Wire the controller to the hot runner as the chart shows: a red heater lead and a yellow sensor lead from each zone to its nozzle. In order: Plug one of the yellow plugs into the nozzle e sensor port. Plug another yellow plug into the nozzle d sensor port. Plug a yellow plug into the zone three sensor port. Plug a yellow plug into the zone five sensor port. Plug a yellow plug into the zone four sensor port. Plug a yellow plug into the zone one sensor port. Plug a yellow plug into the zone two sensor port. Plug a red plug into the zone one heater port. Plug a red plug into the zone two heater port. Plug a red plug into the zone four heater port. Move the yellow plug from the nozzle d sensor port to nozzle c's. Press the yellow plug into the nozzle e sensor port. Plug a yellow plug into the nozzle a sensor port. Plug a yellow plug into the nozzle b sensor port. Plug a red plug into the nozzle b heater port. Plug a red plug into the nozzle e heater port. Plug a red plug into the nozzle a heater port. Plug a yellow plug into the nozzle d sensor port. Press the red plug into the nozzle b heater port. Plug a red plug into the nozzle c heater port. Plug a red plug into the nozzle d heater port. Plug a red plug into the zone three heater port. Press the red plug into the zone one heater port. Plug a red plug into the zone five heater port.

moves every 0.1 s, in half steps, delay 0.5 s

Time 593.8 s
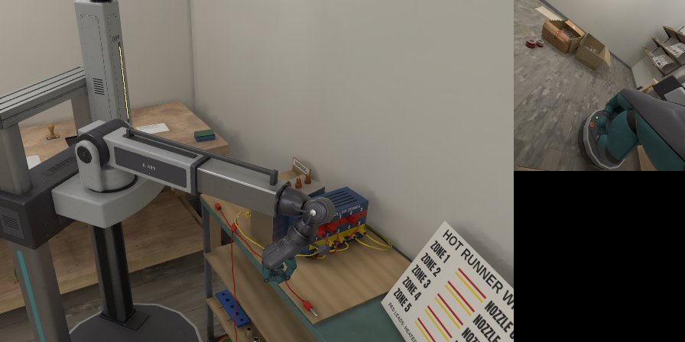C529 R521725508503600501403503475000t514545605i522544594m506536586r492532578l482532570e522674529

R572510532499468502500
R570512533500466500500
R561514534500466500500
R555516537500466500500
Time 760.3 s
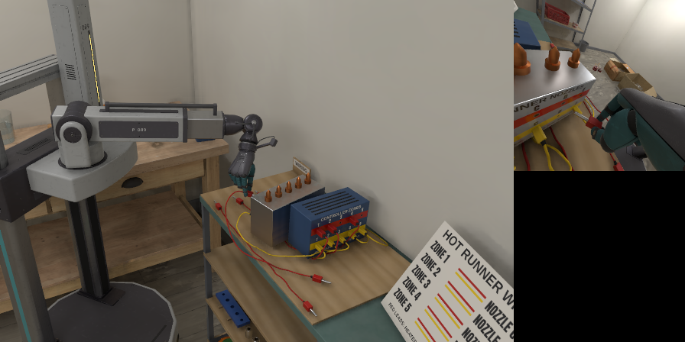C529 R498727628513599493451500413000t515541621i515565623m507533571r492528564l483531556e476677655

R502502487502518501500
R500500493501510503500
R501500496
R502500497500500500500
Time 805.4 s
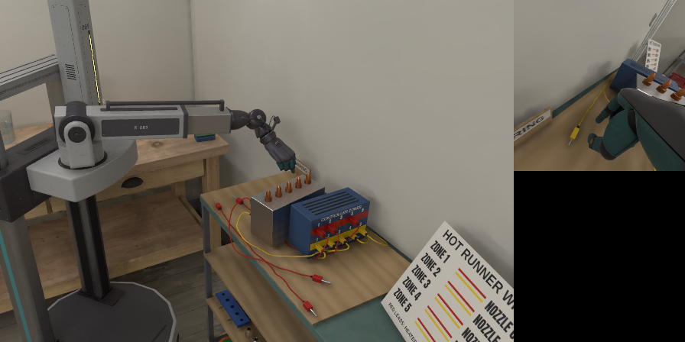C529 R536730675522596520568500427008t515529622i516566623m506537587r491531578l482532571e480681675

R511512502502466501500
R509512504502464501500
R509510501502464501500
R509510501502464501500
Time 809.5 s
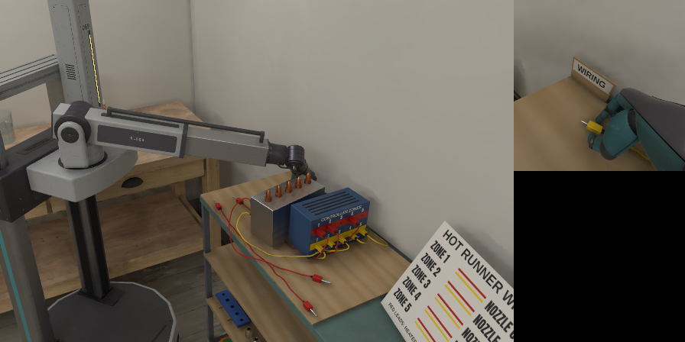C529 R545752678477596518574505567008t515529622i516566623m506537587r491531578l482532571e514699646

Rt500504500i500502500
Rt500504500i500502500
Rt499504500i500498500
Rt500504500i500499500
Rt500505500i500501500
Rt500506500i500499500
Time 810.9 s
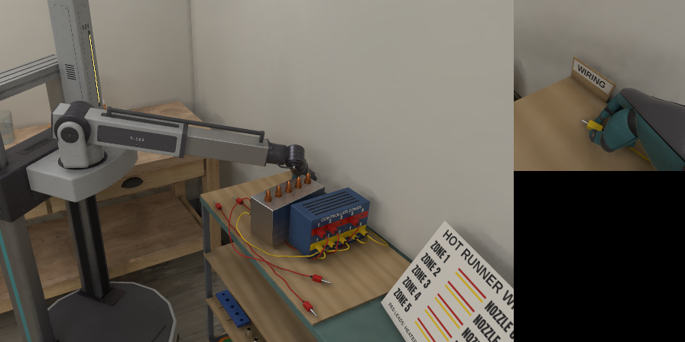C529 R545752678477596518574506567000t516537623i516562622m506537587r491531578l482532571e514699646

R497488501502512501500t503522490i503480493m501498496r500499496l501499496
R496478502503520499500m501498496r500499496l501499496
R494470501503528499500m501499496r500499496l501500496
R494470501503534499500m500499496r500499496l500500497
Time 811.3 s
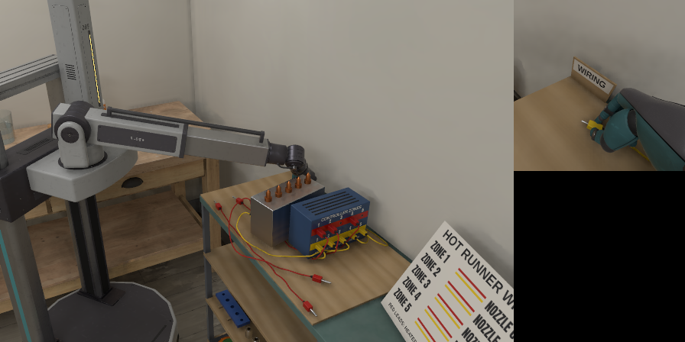C529 R545752678477596518574506567000t515540622i516561622m506535584r492530575l483531566e514699646

R496474499504536498500t504524488i504477492m500499496r500499496
R496478499502536497500t505528485i505473489m500499496r500500496l500500498
R497482498501534498500t506532482i506469487m500499496l500501499
R495484497501534498500t506535479i507464484m500499496
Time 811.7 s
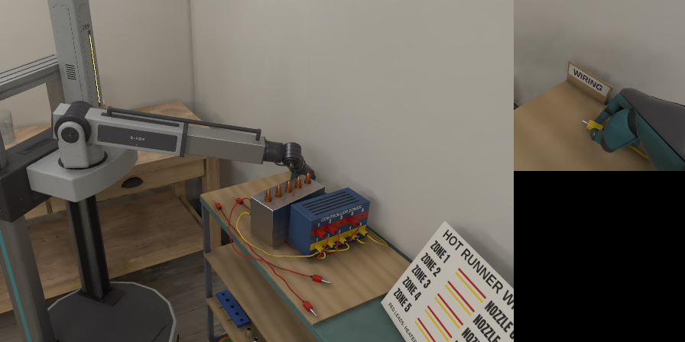C529 R545749679479595522581505558000t515539622i516561622m507534582r492529570l484530561e511697647

R493484496499536497500t507539475i508461480m500499496r500501498
R493484496499536497500t506535479i507465484m500499496r500501497
R495486497501534498500t507539475i508462481m500499496
R495488497501534498500t508542471i509458477m500500496
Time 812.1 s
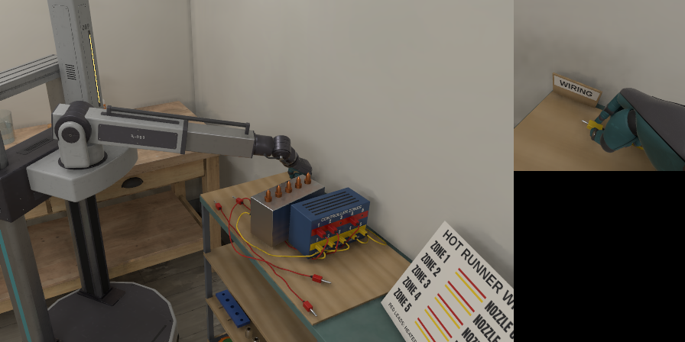C529 R544744679486595528593503537000t515539622i516561622m507534578r492528567l484530558e502693649

R493488496498536499500
R493488496498536499500t507539475i508462480
R493490496500536500500t508541471i509458476
R493492493500536500500
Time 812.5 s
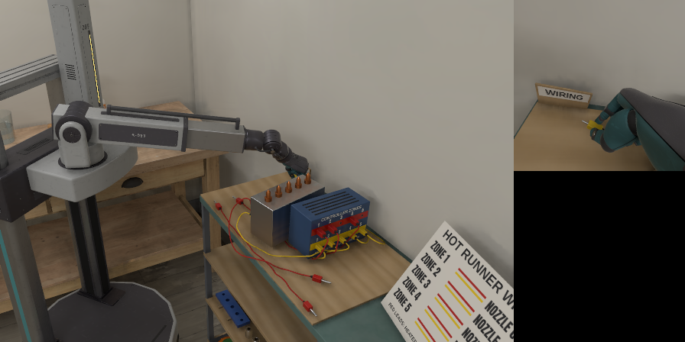C529 R543740679496595531600501508000t515539622i516560622m507533573r492529565l483531557e494690654

R493492493498534499500i509458477
R492492490498536499500
R492492490500536500500
R491492489500536500500
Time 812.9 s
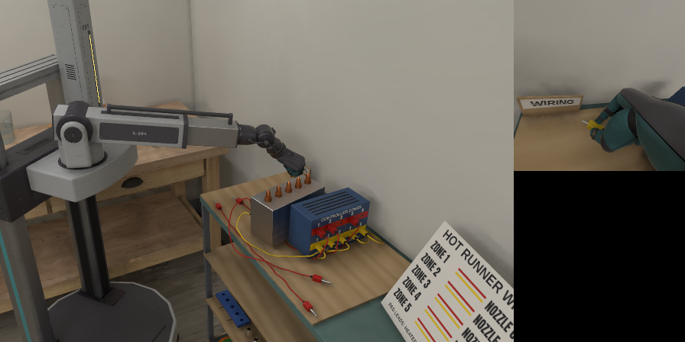C529 R542738678505595531598501481000t515540622i516560622m507533570r492529564l483531556e488688659

R490494486499536502500
R490494486499536502500t508540473i509457476
R490494486500536500500
R490494486500536500500
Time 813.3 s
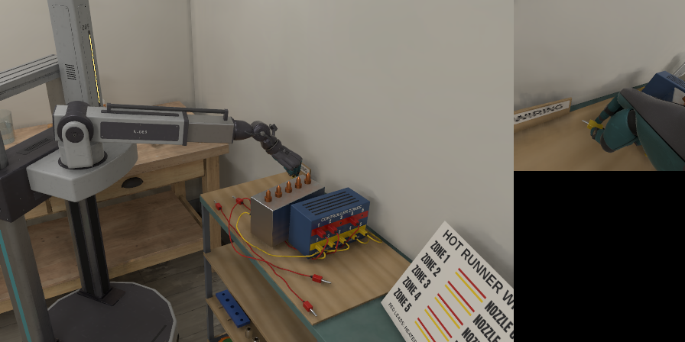C529 R541736677513595529591500458000t515541621i516561622m507533570r492529564l483531556e483686665

R490494486500534500500
R490496486499536502500
R488498485499536502500
R488498485500534500500
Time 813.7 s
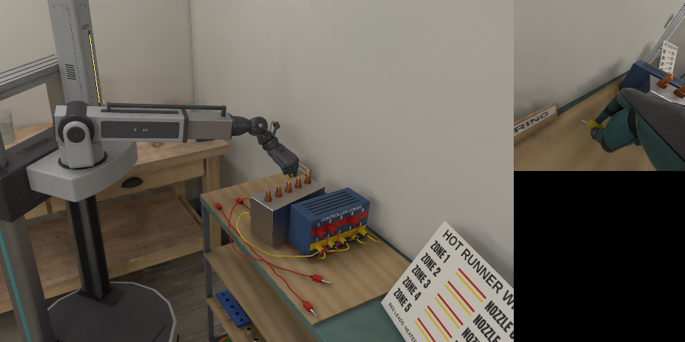C529 R539734675520595524576500435000t515541622i516561622m507533570r492529564l483531556e481685671

R488498485500534500500
R490498483499536502500
R488498482499536502500
R485498483501536503500
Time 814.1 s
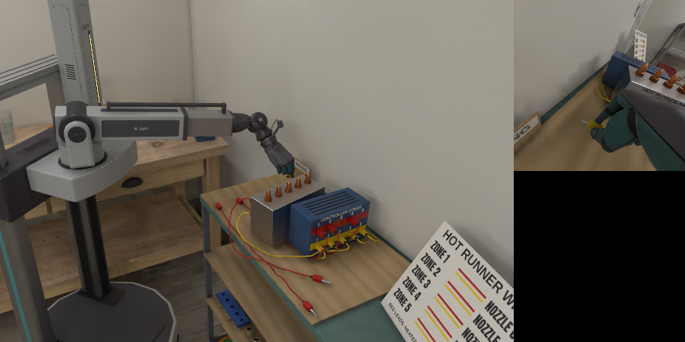C529 R536733671527595517553500415000t515540622i516561622m507533570r492529564l483531556e481684676

R485498480502536501500
R485500480500534500500
R483500479499534502500t509540473
R483500479499536502500
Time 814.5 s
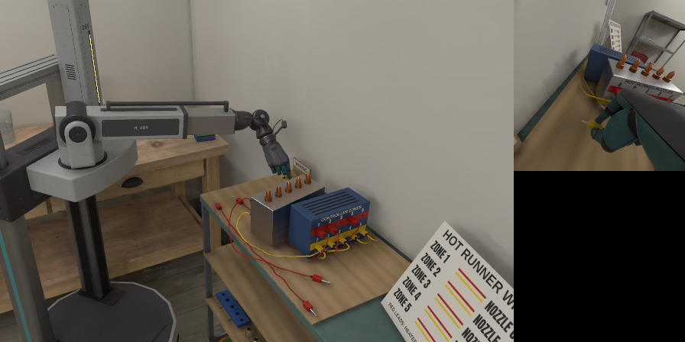C529 R534733668531595509529500404000t515540622i516561622m507533570r492529564l483531556e483684680

R482500476499536502500
R481500475499534502500
R479500474499536502500t509538476i509460479
R479500471499536502500t509538475i509459478
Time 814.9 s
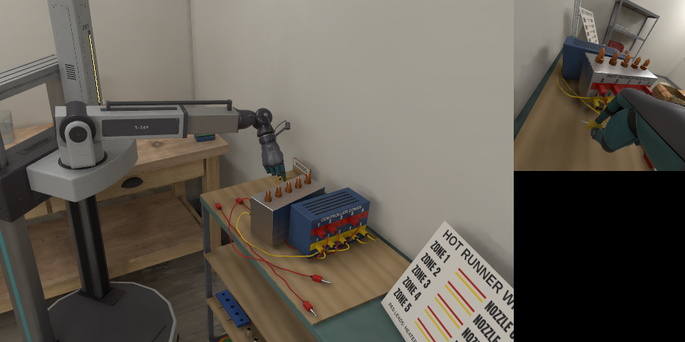C529 R530732663532595501502500400000t515540622i516561622m507533570r492529564l483531556e486683682

R478500468498536503500t508535478i508462481
R476502467498536503500t506535479i508464483
R476502467499534502500t504536478i508463482
R478502468499530502500t501529484i506470487m500499499r500500498l500500499
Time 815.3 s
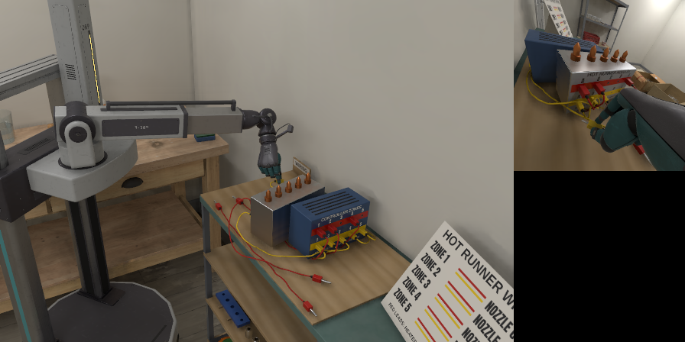C529 R526732659531595493479500402000t515540622i516561622m507533570r492529564l483531556e490683682

R482502473499524502500t499521490i504478492r500500497
R488502485499514502500t499519491i504479493r500500498
R496500495499506502500t498520491l501500501
Ri501478492
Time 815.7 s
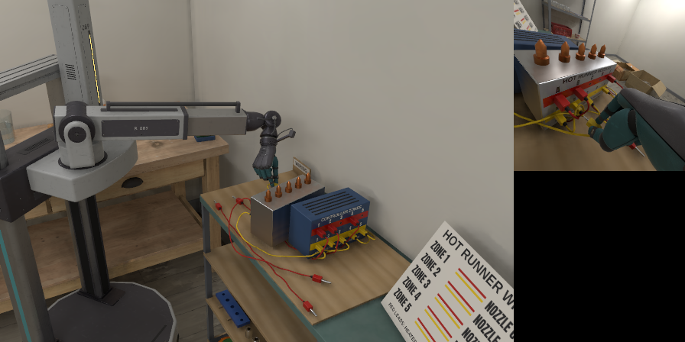C529 R520733652526595483450498414000t520540622i516561622m507533570r492529564l483531556e494684679

hold
Rt502520491m500501500
hold
hold
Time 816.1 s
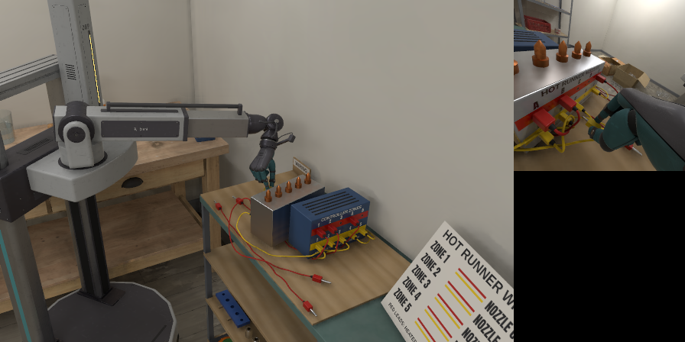C529 R517733647523595478437497422000t519540622i519562622m507532569r492529563l483531555e496685675

hold
hold
hold
hold
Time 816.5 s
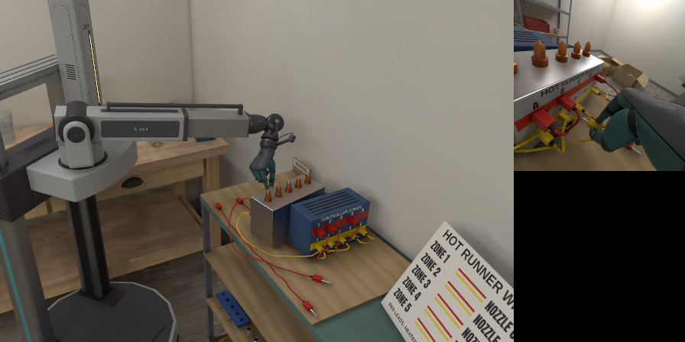C529 R517733647523595478437497422000t517539622i516561622m507532569r492529563l483531556e496685675

hold
hold
hold
hold
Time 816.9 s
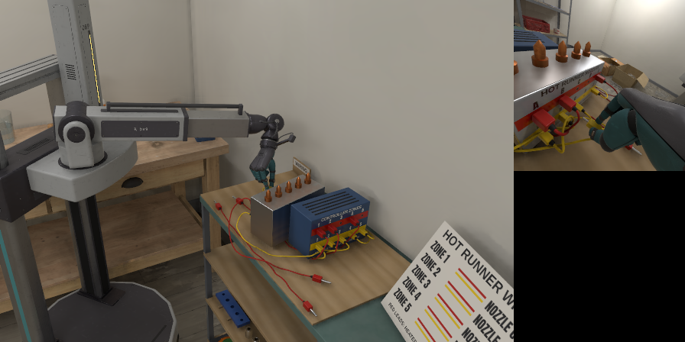C529 R517733647523595478437497422000t517539622i516561622m507533570r492529563l483531556e496685675

hold
hold
Rt500521491
hold
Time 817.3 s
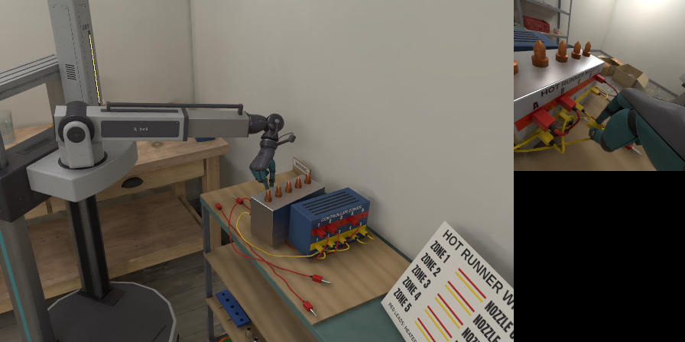C529 R517733647523595478437497422000t517539622i516561622m507533570r492529563l483531556e496685675

hold
hold
hold
hold
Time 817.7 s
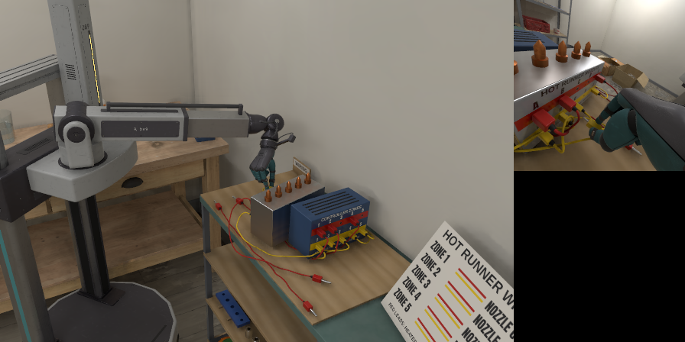C529 R517733647523595478437497422000t517539622i516561622m507533570r492529563l483531556e496685675

hold
hold
hold
hold
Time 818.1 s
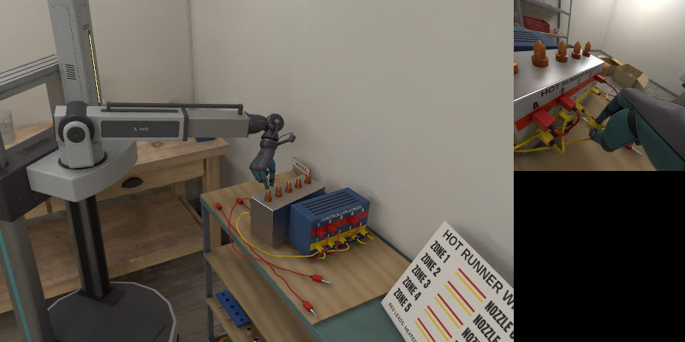C529 R517733647523595478437497422000t516539623i516561622m507533570r492529563l483531556e496685675

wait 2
R499504502502504501500
R497510505503508502500
R497516508507512504500
R496522509508516506500
R496528509508518506500
R497532508508516506500
R498536506508514506500
R501540506507512504500
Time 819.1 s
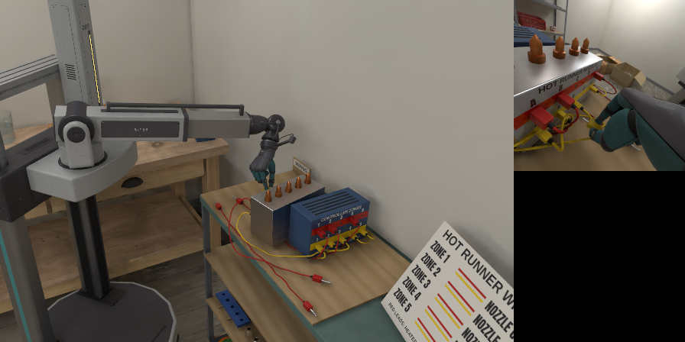C529 R516734648521595478435497424000t516539623i516561622m507533570r492529563l483531556e497685675

R502532504505510503500
R502524501505508503500
R500512500
hold
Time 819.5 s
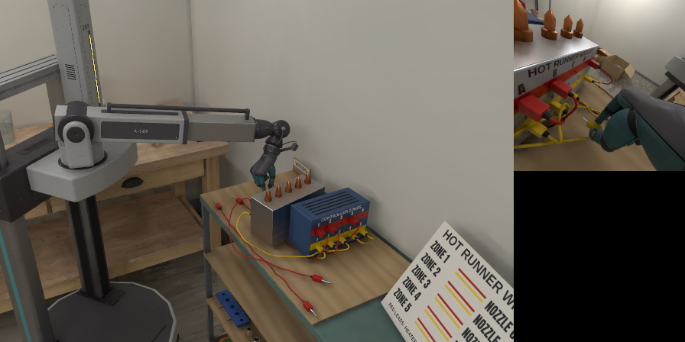C529 R515741651514597482425499433000t516539623i516561622m507533570r492529563l483531556e502689675

hold
hold
hold
hold
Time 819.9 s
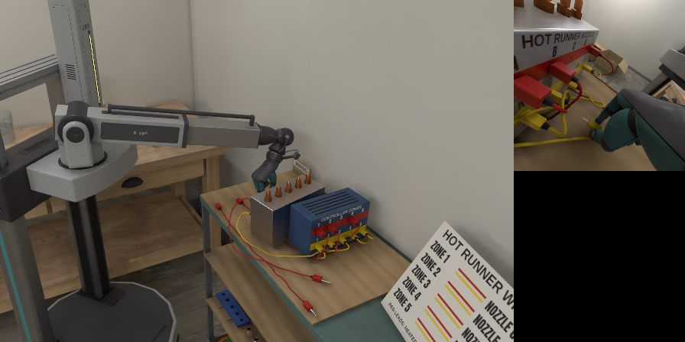C529 R515748652511598484421499439000t516539623i516561622m507533570r492529563l483531556e506695674

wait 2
R499502497
R495504497498500499500
R492506497496500499500
R492506497494502498500
R493508496
R493508496498500499500
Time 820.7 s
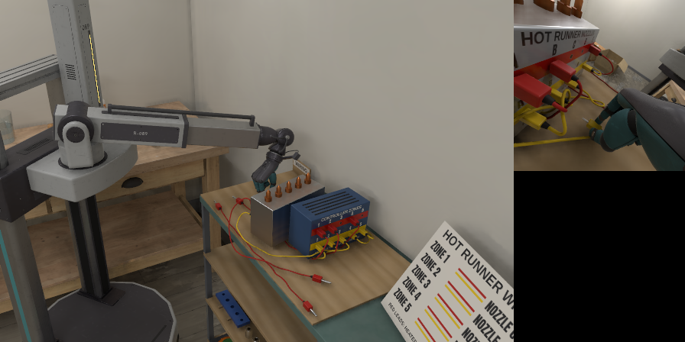C529 R515748652511598485421499439000t516538623i516561622m507533570r492529563l483531556e506695674

R495510497
R497510498t500523489i504477492
R498510496t501528486i505473489
R499506497t503533481i506469487
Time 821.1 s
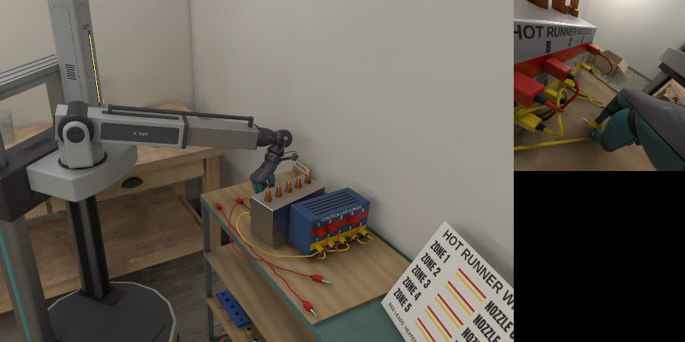C529 R514749652512598481420498440000t516538623i516561622m507533570r492529563l483531556e504697674

Rt504536478i507465484
Rt505539474i508461480
Rt506542471i509457476
Rt505538476i508462481
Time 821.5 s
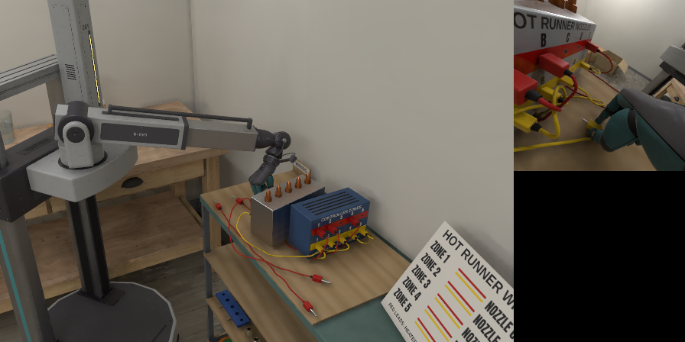C529 R513751651512597481421498439000t517539623i516561622m507533570r492529563l483531556e503699674

R500502500497500501500t503530483i506469487
R500504500496500499500t501523489i504477492
R499504497494500498500t500519492i503482495
R499504497495498497500t499516494i502485496
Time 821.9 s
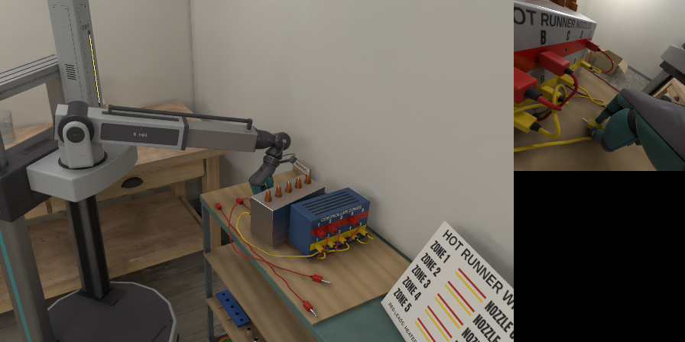C529 R513752651512597481421498439000t517540622i516561622m507533570r492529563l483531556e503699674

R501506498497498498500t499514495i502487497
R501506498496500499500t499513495i502489497
Rt499511496i502490498
Ri501491498r499500500l500500502
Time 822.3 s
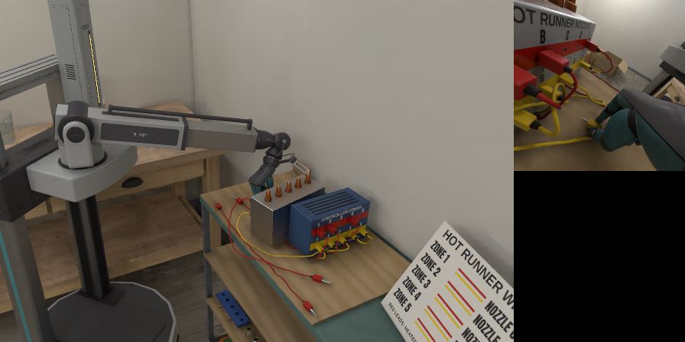C529 R513752652512597479421497439000t517540622i516562622m507533570r492529563l483531556e503700675

Rt499510496i501491498m500500501
Ri501492498m500500502r499501500l501500503
Rt498509497r500501500l501500503
Rm500500503r500501500
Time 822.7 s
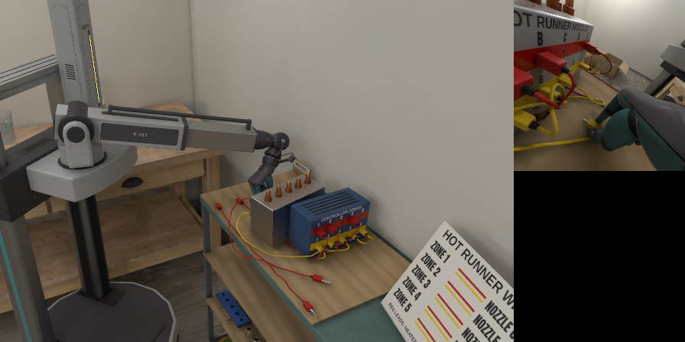C529 R513752651514596475421496439000t517539622i516562622m507533570r492529563l483531556e502701677

Rr500501500l501500503
Rt499514495i502487497m500500503r500500501l500500503
Rt501527486i504473490m500501503r500500501l500500504
Rt504539475i508460480m500500501l500500502
Rt505542470i508456475m500500498r500500497l501500500
R499506497t505542471m500500497l501500498
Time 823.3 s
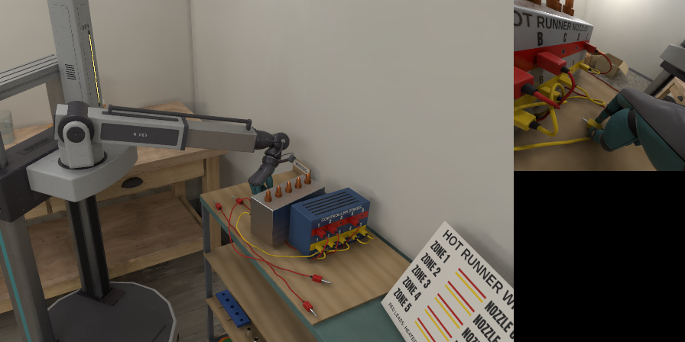C529 R513752652514596475421496439000t517539622i516562622m507533571r492529565l483531558e502701677

Ri509456475m500500496r500500496l501500498
Rl501500498
hold
hold
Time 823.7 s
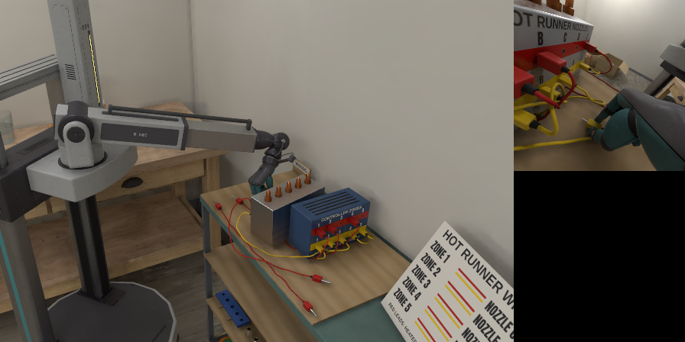C529 R513752652514596475421496439000t518540622i518562622m507533575r492530568l483531560e502701677

hold
hold
hold
hold
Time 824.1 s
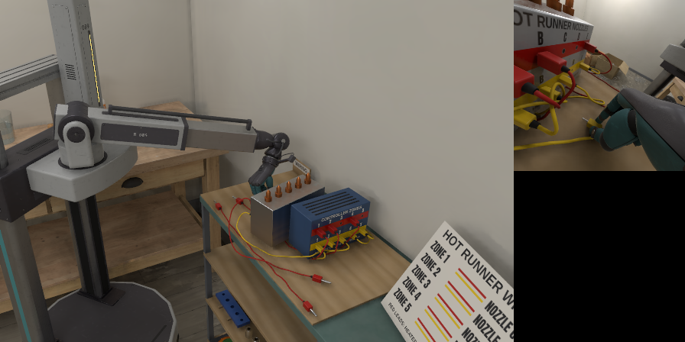C529 R513752652514596475421496439000t518541622i516562622m507533571r493529565l483531558e502701677

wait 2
R502488494502496501500
R503472492502494501500
R503462492501494503500t505539474i509459478m500500499r499499498
R503462492t503532481i507466485m500499498l500500499
R502476494500498500500t501525487i505474490r499499497l500500498
R501490496500498500500t501522490i504478493r500500498l500500499
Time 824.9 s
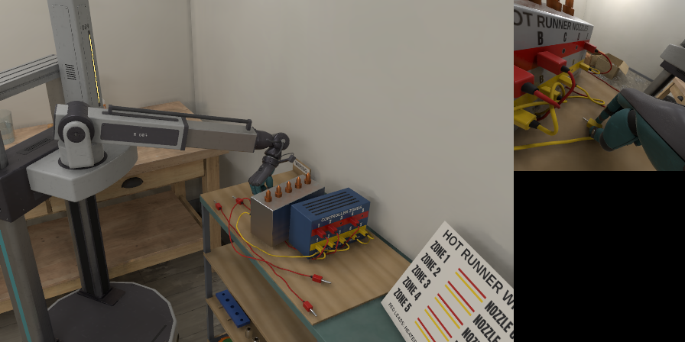C529 R513752652514596476421496439000t518541622i516562622m507533571r493529564l483531557e502701677

Rr500500499l501500500
Rl501500501
hold
hold
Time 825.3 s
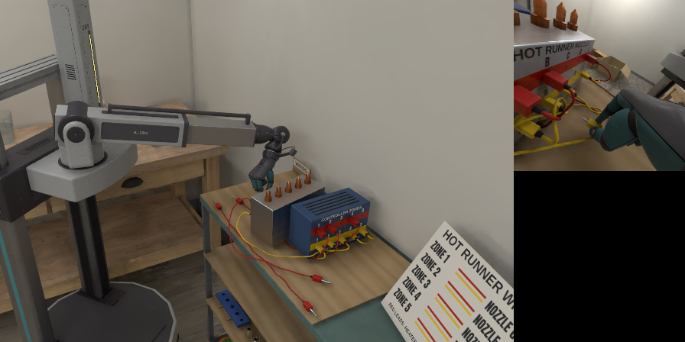C529 R514744650513596477424495436000t517541622i516562622m507532570r492529563l483531556e502695676

Rt503524488m500500501r500501500l501500502
R499498497
R501492496
R502490494
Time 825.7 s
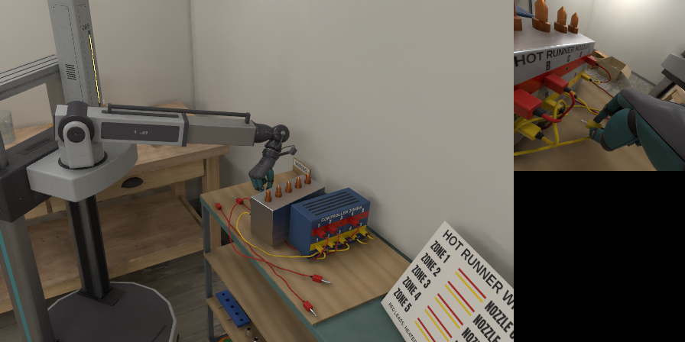C529 R514744650514596477424495435000t516539623i519561622m507532569r492528562l483531555e502694676

R500490493t504524488
R500490493498498499500
R499488494
R499488494t505524488r499500499
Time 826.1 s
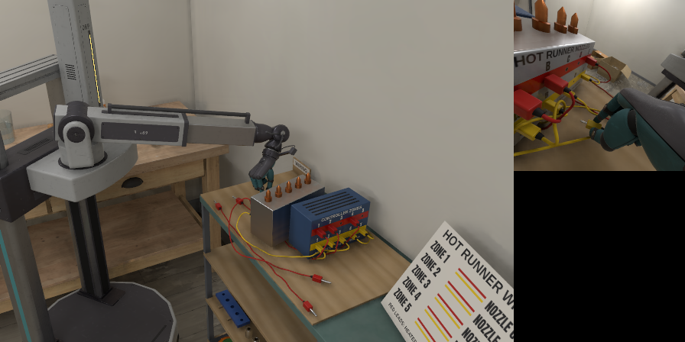C529 R514743650514596477424495435000t516539623i520561622m507532570r493529563l483531556e502694676

R500490493
R501490491
R501490491500498500500
R500490493
